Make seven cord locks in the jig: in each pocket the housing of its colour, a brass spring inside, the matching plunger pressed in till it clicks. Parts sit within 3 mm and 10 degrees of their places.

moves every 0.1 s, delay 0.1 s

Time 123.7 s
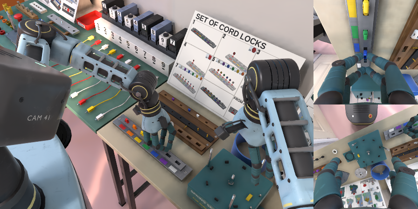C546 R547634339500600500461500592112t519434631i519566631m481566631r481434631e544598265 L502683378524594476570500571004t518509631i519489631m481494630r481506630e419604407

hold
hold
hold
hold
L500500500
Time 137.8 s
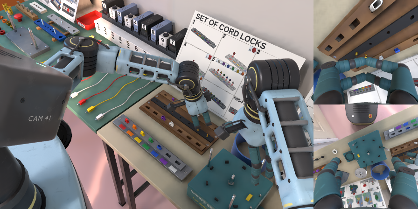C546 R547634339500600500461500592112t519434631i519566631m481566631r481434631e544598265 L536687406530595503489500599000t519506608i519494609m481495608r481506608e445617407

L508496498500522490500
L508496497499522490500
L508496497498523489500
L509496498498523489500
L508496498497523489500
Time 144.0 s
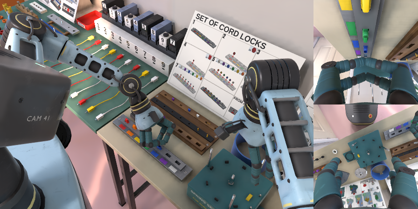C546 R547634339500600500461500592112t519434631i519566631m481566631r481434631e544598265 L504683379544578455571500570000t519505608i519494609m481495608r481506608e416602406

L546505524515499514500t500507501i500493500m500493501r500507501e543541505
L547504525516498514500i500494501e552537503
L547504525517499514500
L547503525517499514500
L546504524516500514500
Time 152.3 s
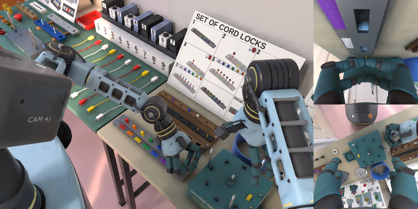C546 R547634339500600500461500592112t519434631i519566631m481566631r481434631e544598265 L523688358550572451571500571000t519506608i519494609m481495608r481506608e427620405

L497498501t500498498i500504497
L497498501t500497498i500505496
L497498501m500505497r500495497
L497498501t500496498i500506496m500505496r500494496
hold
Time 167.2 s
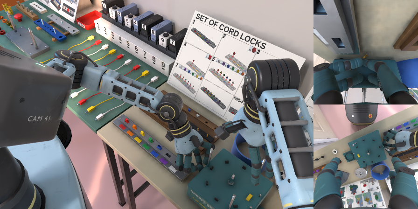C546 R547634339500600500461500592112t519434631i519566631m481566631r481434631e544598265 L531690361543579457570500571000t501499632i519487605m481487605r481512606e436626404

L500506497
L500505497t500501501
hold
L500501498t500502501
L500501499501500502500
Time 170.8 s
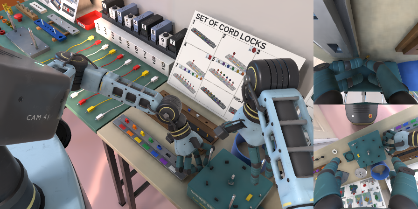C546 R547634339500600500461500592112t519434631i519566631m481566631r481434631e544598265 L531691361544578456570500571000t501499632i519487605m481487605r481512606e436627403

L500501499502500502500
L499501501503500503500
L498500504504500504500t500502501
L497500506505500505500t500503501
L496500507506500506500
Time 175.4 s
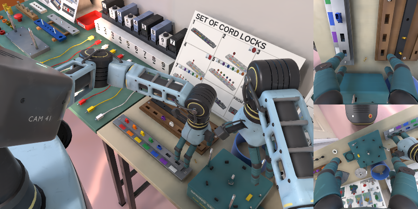C546 R547634339500600500461500592112t519434631i519566631m481566631r481434631e544598265 L526683374500600500571500571102t516560634i519442632m481442632r481558632e455624402

Lt502504498
Lt501489500i500511500m500511500r500490500
L499500499501501500500i500512500m500512500r500489500
L500500499502505501500t500488500i500511500m500511500r500489500
L500500500503509503500t500490499i500510499m500510499r500491499
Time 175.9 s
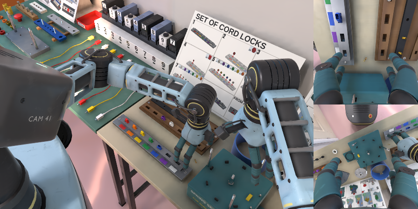C546 R547634339500600500461500592112t519434631i519566631m481566631r481434631e544598265 L526683374500600500571500570094t519555632i519445632m481445632r481555632e455624402

L501502500505513504500t500489499i500511499m500511499r500490499
L501504501507517505500t500489500i500511500m500511500r500490500
L501505500509520505500t500488500i500512500m500512500r500489500
L500506501509521506500t500487500i500512500m500512500r500488500
L500505500508518505500t500488500i500512500m500512500r500489500
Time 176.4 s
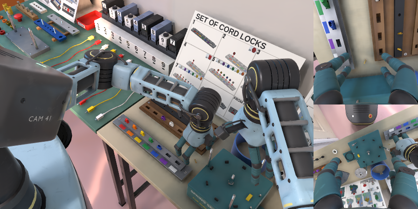C546 R547634339500600500461500592112t519434631i519566631m481566631r481434631e544598265 L526685375495600508583500556067t519541631i519458631m481458631r481543631e459624401

Lt500488500i500512500m500512500r500489500
Lt500488500i500512500m500512500r500488500
Lt500488500i500512500m500512500r500488500
Lt500488500i500512500m500512500r500487500
Lt500495500i500512500m500512500r500487500
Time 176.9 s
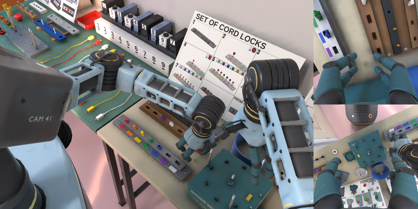C546 R547634339500600500461500592112t519434631i519566631m481566631r481434631e544598265 L526686375492599515590500543031t519522631i519475631m481475631r481527632e462624400

Lt500495500i500505500m500505500r500494500
Li500505500m500505500r500494500
L499501499t500496499i500504498m500504498r500495498
L499505499t500496499i500505498m500505498r500495498
L499509498t500498499i500504499m500503499
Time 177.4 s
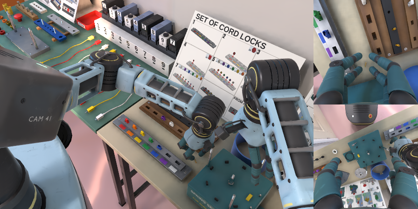C546 R547634339500600500461500592112t519434631i519566631m481566631r481434631e544598265 L526686375493599515590500543012t519514631i519485631m481485631r481515631e462624400

L500512498t500498499m500503499r500497499
L500512498t500499500i500501500m500501500r500499500
L499510499m500501500r500498500
L499507499r500499500
Lt500502501i500498501m500498501r500502501
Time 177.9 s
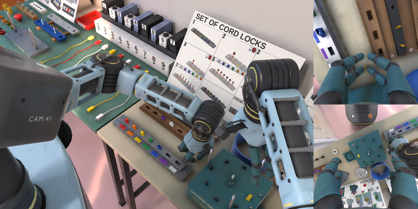C546 R547634339500600500461500592112t519434631i519566631m481566631r481434631e544598265 L526690375492599515590500543006t519511630i519489630m481489630r481511630e462626399

hold
Lm500498501
Lt500496500i500503500m500502501r500498501
Li500504500
Lt500495500m500503501r500497501
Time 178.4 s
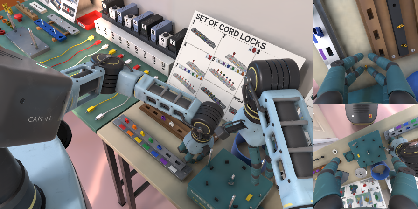C546 R547634339500600500461500592112t519434631i519566631m481566631r481434631e544598265 L526691375493599515590500543006t519511631i519489631m481489631r481511630e462626399

Lt500495500i500504500m500504500r500496500
Lt500496500i500504500m500505500r500495500
Li500504500m500505500r500495500
Lt500498499i500502499m500502499r500498499
Lt500496498i500505498m500504498r500496498
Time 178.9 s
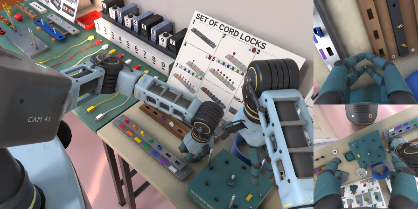C546 R547634339500600500461500592112t519434631i519566631m481566631r481434631e544598265 L526691375493599515590500543000t519506631i519492631m481493631r481506631e462626399

Lm500504498
Lt500496499r500497499
hold
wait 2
L497500500501493500500
L494500501501485500500
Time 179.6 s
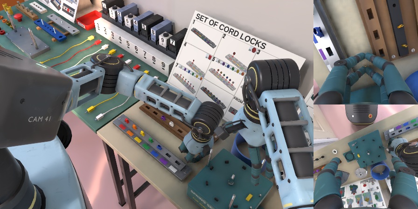C546 R547634339500600500461500592112t519434631i519566631m481566631r481434631e544598265 L526691375493599515590500543000t519505631i519492631m481495630r481505630e462626399

L492500503500479500500
L491500503500477500500
L491500503500476500500
L492500503500476500500
L493500502500476500500
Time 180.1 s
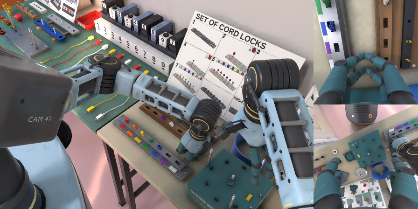C546 R547634339500600500461500592112t519434631i519566631m481566631r481434631e544598265 L523691376489599512574500567000t519505631i519492631m481495630r481505630e460627399

L494500502501476500500
L494500501501476501500
L495500501500476501500
L496500500500476500500
L497500501500477500500
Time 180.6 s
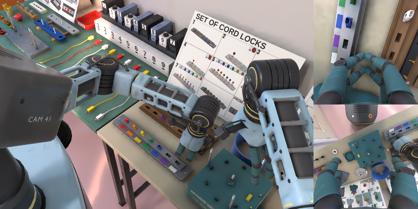C546 R547634339500600500461500592112t519434631i519566631m481566631r481434631e544598265 L521691377485599508545500589000t519505631i519492631m481494630r481505630e458628399

L497500501500477500500
L498500501500476500500
L498500501500476500500
L499500501500476499500
L499501501500476498500
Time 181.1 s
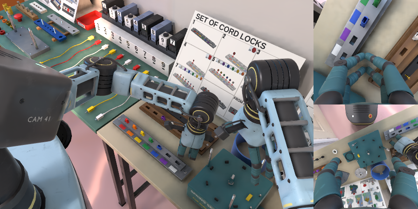C546 R547634339500600500461500592112t519434631i519566631m481566631r481434631e544598265 L520691378484599502513500599000t519505631i519492631m481493631r481506631e457629399

L499501501500476497500
L499501500501477496500
L500501500501477496500
L500501500501477496500
L500501500501476497500
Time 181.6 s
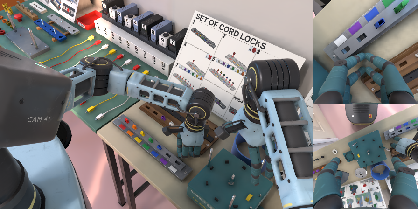C546 R547634339500600500461500592112t519434631i519566631m481566631r481434631e544598265 L521692378488599498483500599000t519505631i519492631m481493631r481506631e454629400

L500501500501476497500
L500501500501476497500
L500500500501476498500
L501500500501476498500
L501500500501477498500
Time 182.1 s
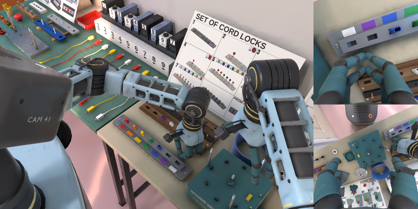C546 R547634339500600500461500592112t519434631i519566631m481566631r481434631e544598265 L521692378493600496451500587000t519505631i519492631m481493631r481506631e451630400

L501500499502477498500
L500501499502476498500
L500501499502477498500e498499501
L500500499502484498500
hold
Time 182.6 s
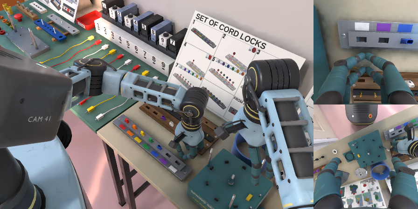C546 R547634339500600500461500592112t519434631i519566631m481566631r481434631e544598265 L521692378497600497425500566000t519505631i519492631m481493631r481506631e450630400

hold
L500500499500499500500
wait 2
Lt500498499i500504499m500503499r500498499
Lt500502499i500501499m500500499r500501499
Lt500506499i500497499m500496500r500505500
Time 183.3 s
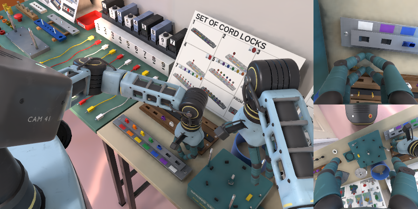C546 R547634339500600500461500592112t519434631i519566631m481566631r481434631e544598265 L522692378498600498422500563000t519505631i519492631m481493631r481506631e449630401

Lt500507500i500495500m500494501r500506501
Lr500505501
Lm500495501r500505501
L499498499t500502500m500495501r500505501
L499496499t500501500m500495501r500505501
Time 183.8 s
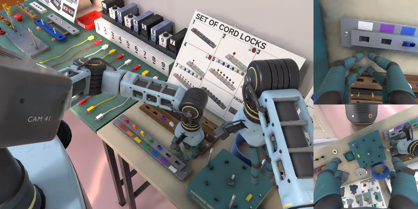C546 R547634339500600500461500592112t519434631i519566631m481566631r481434631e544598265 L522692378498600498422500563008t519512631i519488631m481489631r481511631e449630401

L499490499t500503500i500497500m500493501r500506501
L499482498m500497500r500502500
L498477498501503499500t500505500i500495500m500497500r500503500
L497476498502509498500
L497481499503511498500
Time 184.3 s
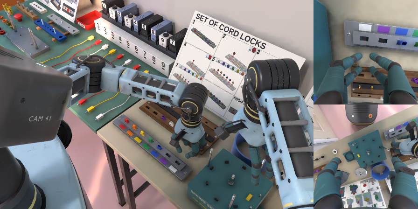C546 R547634339500600500461500592112t519434631i519566631m481566631r481434631e544598265 L521686378499600499424500565018t519517631i519483631m481483631r481517632e449628402

hold
hold
L499498499
hold
hold
L505504496497504503500t500495500i500506500m500506500r500494500
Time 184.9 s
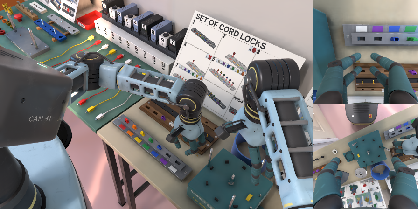C546 R547634339500600500461500592112t519434631i519566631m481566631r481434631e544598265 L521683378500600500429500571020t519518631i519482631m481482632r481518632e448626403

L511509493493508507500
L516512490491511510500t500495500m500506500r500494500
L517512489491511511500t500495500i500506500m500506500r500494500
L512508492494508508500t500495500i500506500m500506500r500494500
L506504495t500495500i500506500m500506500r500494500
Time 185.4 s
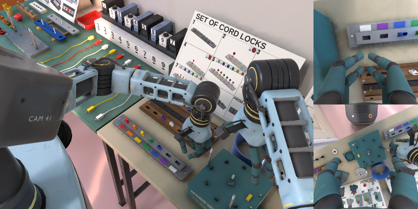C546 R547634339500600500461500592112t519434631i519566631m481566631r481434631e544598265 L526687376488599491438500578006t519512631i519489631m481489632r481511632e456629399

Lt500495500i500506500m500506500r500494500
L500500498i500502499m500502499r500498499
Lt500492497i500512495m500513494r500487494
Lt500482490i500527484m500528483r500472483
L500501499498500502500t500474482i500538470m500539469r500461469
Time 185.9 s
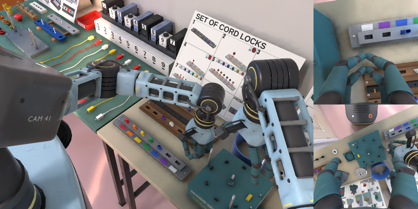C546 R547634339500600500461500592112t519434631i519566631m481566631r481434631e544598265 L527688375486598490440500580000t519506631i519495631m481495631r481505631e460630398

L500504499495500506500t500473481i500539467m500540466r500460466
L501506500494500508500r500460466
L501507500494500507500
L500505499496500505500
L498503498
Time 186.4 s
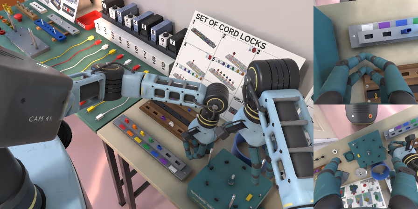C546 R547634339500600500461500592112t519434631i519566631m481566631r481434631e544598265 L527690375478596483440500580000t519504630i519495631m481495631r481505631e463631396

L496501497
L494501496
L493501496
L493501495
L493501495
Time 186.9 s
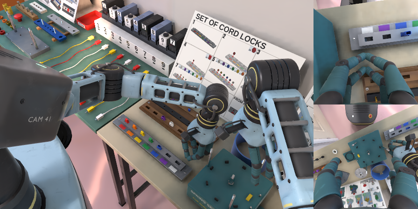C546 R547634339500600500461500592112t519434631i519566631m481566631r481434631e544598265 L526690374477596482440500580000t519504630i519495631m481495631r481504631e463631396

L493501495
L494500496
L496496497
L500495500
L505495502
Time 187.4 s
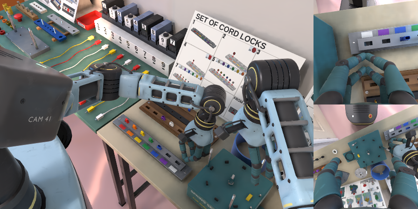C546 R547634339500600500461500592112t519434631i519566631m481566631r481434631e544598265 L524689373477596482440500580000t519504630i519495631m481495631r481504631e461631396

L507498504
L507501504
L505504503
L503506501
L500506499
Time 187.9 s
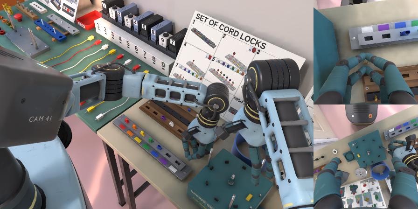C546 R547634339500600500461500592112t519434631i519566631m481566631r481434631e544598265 L526690375477596482440500580000t519504630i519495631m481495631r481504631e463631396

L498504498
L496501497
L494501496
L494501495
L494501495
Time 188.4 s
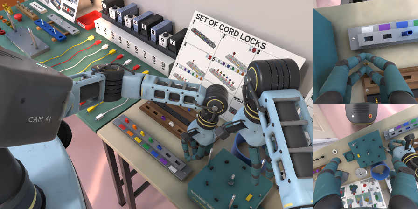C546 R547634339500600500461500592112t519434631i519566631m481566631r481434631e544598265 L525691374477596482440500580000t519504630i519495631m481495631r481504631e463631396

L495499496
L497497498
L498492498501500500500
L498487498502500498500
L497486497502500497500
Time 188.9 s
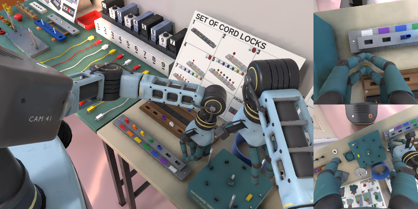C546 R547634339500600500461500592112t519434631i519566631m481566631r481434631e544598265 L524689373477596483440500580000t519504630i519495631m481495631r481504631e462631396

hold
hold
hold
hold
L499499500501507500500t500475483m500539467r500461467
L498499500501515500500t500482489i500530478m500531478r500469478
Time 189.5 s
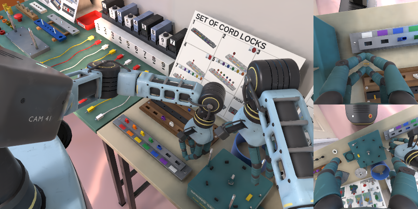C546 R547634339500600500461500592112t519434631i519566631m481566631r481434631e544598265 L524687373480597484440500580000t519504630i519495631m481495631r481504631e460630397

L497500500501521499500t500496497i500510493m500510493r500490493
L497500500501523499500t500507501i500494500m500494500r500506500
L497500501501524499500t500508501i500492500m500492500r500508500
L497499501500524499500
L497499501500524499500i500495501
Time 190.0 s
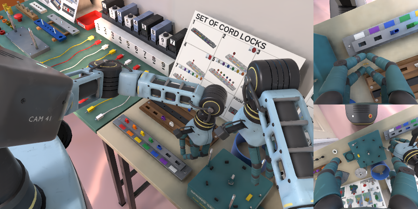C546 R547634339500600500461500592112t519434631i519566631m481566631r481434631e544598265 L523687374477597491462500593002t519510630i519492630m481492631r481508631e461629397

L498499501500524499500
L498500502501524499500
L498500502501523499500
L498500502500523498500
L498500501500523498500
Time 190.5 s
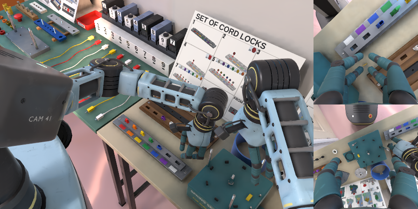C546 R547634339500600500461500592112t519434631i519566631m481566631r481434631e544598265 L522687375477597499496500600010t519513631i519487631m481487631r481513631e462628398

L499499502500524499500
L499499501500524499500
L499500501500524499500
L499500501500524499500
L500499501499524499500
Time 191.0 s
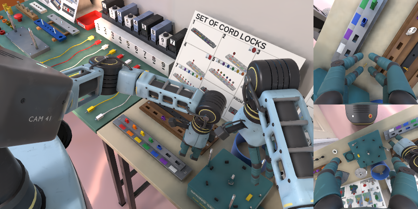C546 R547634339500600500461500592112t519434631i519566631m481566631r481434631e544598265 L522687376480598506529500596010t519513631i519487631m481487631r481513631e461627399

L500499502499523499500
L500500502499523499500
L500500501500523499500
L500500501500524499500
L500500501499524499500
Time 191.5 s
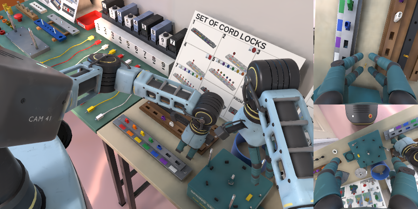C546 R547634339500600500461500592112t519434631i519566631m481566631r481434631e544598265 L522687377485598512561500579010t519513631i519487631m481487631r481513631e460625400

L501499501499524499500
L501499501499522499500
L501499500500516499500
hold
hold
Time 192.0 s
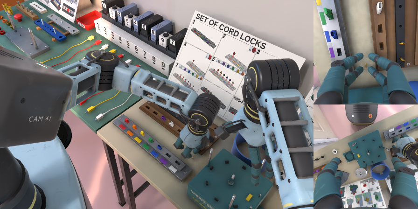C546 R547634339500600500461500592112t519434631i519566631m481566631r481434631e544598265 L523688378490598514581500559010t519513631i519487631m481487631r481513631e459624401

hold
hold
L499504499
L499508500
L500510500
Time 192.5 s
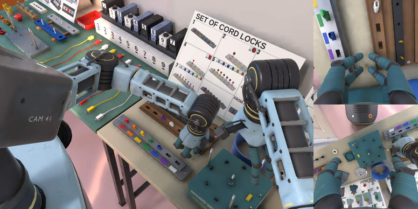C546 R547634339500600500461500592112t519434631i519566631m481566631r481434631e544598265 L523688378490598515583500556010t519513631i519487631m481487631r481513631e459624401

L500508500
L500506499
hold
L499502499
hold
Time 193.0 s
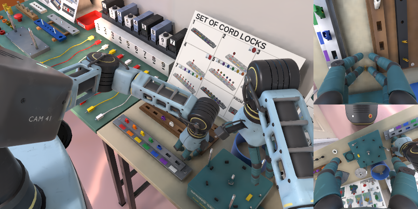C546 R547634339500600500461500592112t519434631i519566631m481566631r481434631e544598265 L523691379491598515583500556010t519513631i519487631m481487631r481513631e459626400

Lt500495500i500505500m500505500r500495500
hold
Lt500495500i500505500r500495500
Lt500495500i500505500m500505500r500495500
Lt500495500i500505500m500505500r500495500
Lt500498499i500504498m500504498r500496498
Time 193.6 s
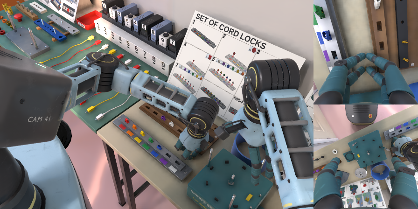C546 R547634339500600500461500592112t519434631i519566631m481566631r481434631e544598265 L523691379491599515583500556000t519507631i519493631m481492631r481508631e459625400

Lt500497499i500506498m500505498r500495498
Lt500496498i500506497m500505498r500495498
L500500499500499500500i500506498m500504499
L501500500500497500500
L502500500500493500500
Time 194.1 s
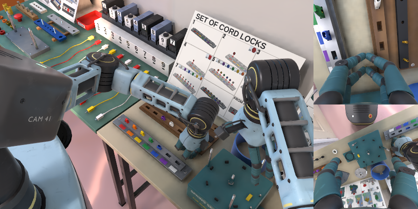C546 R547634339500600500461500592112t519434631i519566631m481566631r481434631e544598265 L523691379491599514582500557000t519506631i519494631m481496630r481504630e459626400

L503500501500489500500
L502500500500484500500
L501500499500480500500
L499501498500477500500
L498501497501476500500
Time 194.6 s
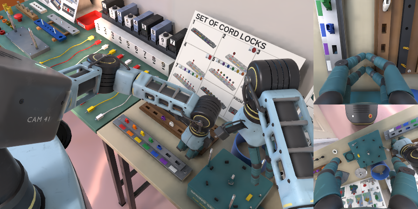C546 R547634339500600500461500592112t519434631i519566631m481566631r481434631e544598265 L524691379488599512570500571000t519506631i519494631m481494631r481506631e459626400

L498501497501475500500
L498501496500475500500
L498501496500475500500
L498500496500475500500
L498500496500475501500
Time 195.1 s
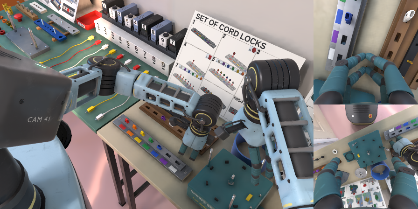C546 R547634339500600500461500592112t519434631i519566631m481566631r481434631e544598265 L523691378485599507542500591000t519506631i519494631m481495631r481505631e460628399

L499500496500475501500
L499500496500475500500
L499501496501475500500
L499501496501475500500
L499501496500476500500
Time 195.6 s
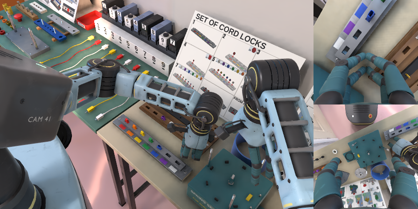C546 R547634339500600500461500592112t519434631i519566631m481566631r481434631e544598265 L523691376483599502508500600000t519506631i519494631m481494631r481506631e459629398

L500501497500478500500
L500501499500479500500
L500501501500480501500
L500501503500481501500
L500501503500484501500
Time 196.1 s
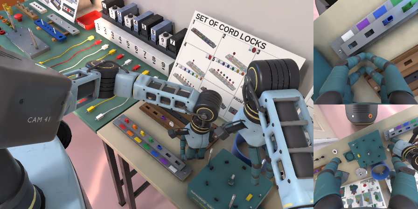C546 R547634339500600500461500592112t519434631i519566631m481566631r481434631e544598265 L523691376483599496478500598000t519506631i519494631m481494631r481506631e458630398

hold
L499501501500495500500
hold
hold
hold
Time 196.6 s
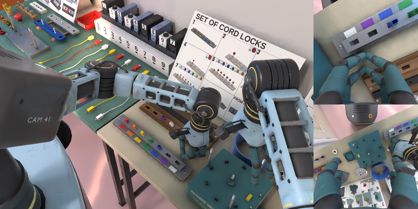C546 R547634339500600500461500592112t519434631i519566631m481566631r481434631e544598265 L523691376484599494468500595000t519506631i519494631m481494631r481505631e458630398

L500501498500492500500
L500501497501484500500
L500501496501478500500
L500501496501476499500
L501501497501476498500
